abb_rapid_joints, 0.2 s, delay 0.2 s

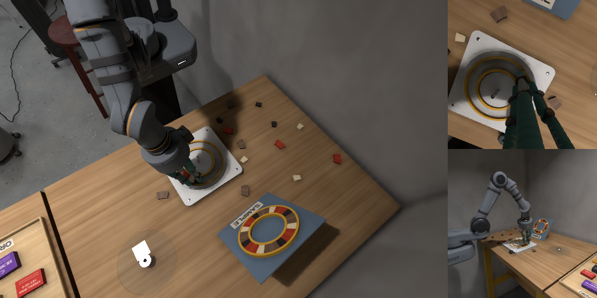R joints 28 -14 20 124 21 34 -118, 548 -91 43, 21 20 -96, 92 -37 13, 26. Torso joints 719. Base. Camera 785 -159 681, -37 28 -89, 57 82 2
MoveAbsJ [28.4,-13.8,20.3,124.1,21.0,34.3,-117.6], vmax, fine, tool0;
g_MoveTo 26.4;
Set_torso [719.3];
Set_base [0.0,0.0,0.0];

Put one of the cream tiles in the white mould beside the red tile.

MoveAbsJ [28.3,-13.8,20.0,124.6,21.2,33.7,-117.2], vmax, fine, tool0;
g_MoveTo 21.9;
Set_base [0.0,-0.2,0.0];
